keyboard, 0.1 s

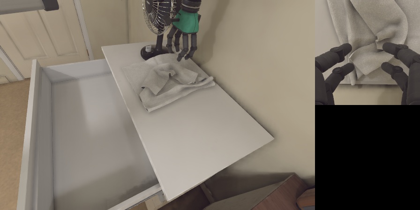R 118 277 527, 0 100 0, -48 0 88, 47, tips 18 -31 147, 18 31 147, -18 31 147, -18 -31 146. Camera 602, 9 75 66, 99 -12 0

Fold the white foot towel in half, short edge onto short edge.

> w8 z20 thumb 0 -9 0 index 0 9 0 middle 0 9 0 ring 0 -8 0
